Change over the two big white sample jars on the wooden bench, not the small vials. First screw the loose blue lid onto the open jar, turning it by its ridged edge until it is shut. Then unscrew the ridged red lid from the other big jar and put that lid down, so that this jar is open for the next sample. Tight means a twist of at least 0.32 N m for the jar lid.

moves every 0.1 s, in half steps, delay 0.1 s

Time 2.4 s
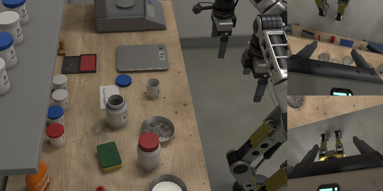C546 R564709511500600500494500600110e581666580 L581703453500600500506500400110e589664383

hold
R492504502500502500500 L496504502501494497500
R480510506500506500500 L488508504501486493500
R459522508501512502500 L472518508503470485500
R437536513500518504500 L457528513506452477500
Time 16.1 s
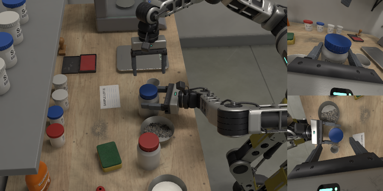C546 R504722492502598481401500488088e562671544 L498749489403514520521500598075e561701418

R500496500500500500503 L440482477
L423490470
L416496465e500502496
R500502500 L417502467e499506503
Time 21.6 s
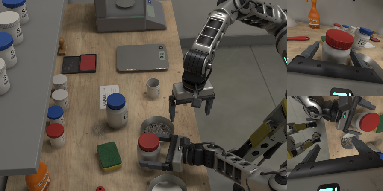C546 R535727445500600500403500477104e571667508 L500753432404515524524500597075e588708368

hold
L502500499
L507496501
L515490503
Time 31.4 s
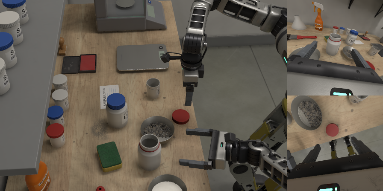C546 R538740484500600500505500600100e558685553 L530739425404515523524500597110e618705354

hold
hold
hold
hold
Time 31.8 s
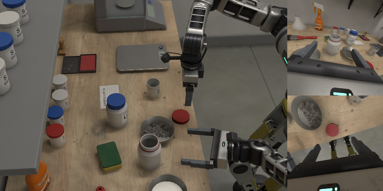C546 R538740483500600500505500600100e558685553 L531738425404515524524500597110e618705354

hold
hold
hold
hold
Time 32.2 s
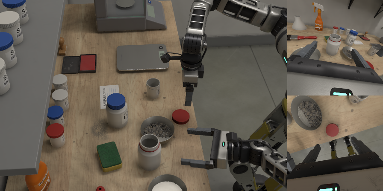C546 R538740483500600500505500600100e558685553 L531738425404515524524500597110e618705354

done
